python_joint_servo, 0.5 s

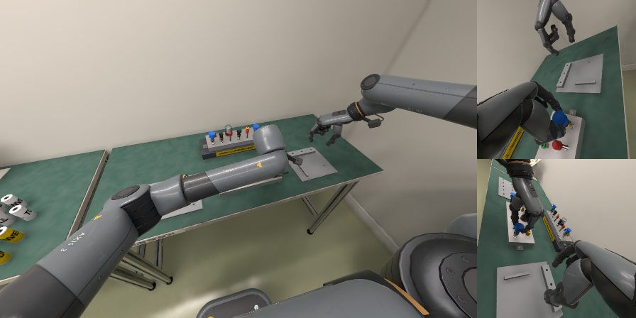R joints 84 102 -93 92 140 -54 -58, 541 -456 140, 2 3 -100, 67 74 4, 29, tips 17 15 123, 26 77 125, 6 44 75, -13 40 67. L joints 67 4 -67 87 34 -71 50, 504 -261 84, 2 -3 -100, -74 67 -3, 11, tips 16 -27 123, 25 -63 124, 6 -45 64, -14 -43 57. Torso joints 609. Base. Head -14 45. Camera 129 -19 536, 69 -17 -71, -24 -97 0
right.servo_j([1.464, 1.786, -1.621, 1.601, 2.440, -0.945, -1.010])
right.gripper.move(0.029)
right.move_thumb(0.017, 0.015, 0.123)
right.move_index(0.026, 0.077, 0.125)
right.move_middle(0.006, 0.044, 0.075)
right.move_ring(-0.013, 0.040, 0.067)
left.servo_j([1.162, 0.070, -1.165, 1.510, 0.600, -1.242, 0.874])
left.gripper.move(0.011)
left.move_thumb(0.016, -0.027, 0.123)
left.move_index(0.025, -0.063, 0.124)
left.move_middle(0.006, -0.045, 0.064)
left.move_ring(-0.014, -0.043, 0.057)
torso.move(0.609)
base.move(0.000, 0.000, 0.000)
head.move(-0.239, 0.784)

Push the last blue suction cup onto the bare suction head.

right.servo_j([1.462, 1.779, -1.621, 1.591, 2.443, -0.947, -1.014])
right.move_index(0.027, 0.077, 0.125)
right.move_middle(0.006, 0.044, 0.074)
left.servo_j([1.154, 0.064, -1.174, 1.495, 0.593, -1.229, 0.873])
left.gripper.move(0.000)
left.move_thumb(0.020, -0.047, 0.117)
left.move_index(0.023, -0.045, 0.118)
left.move_middle(0.006, -0.045, 0.063)
left.move_ring(-0.014, -0.043, 0.056)
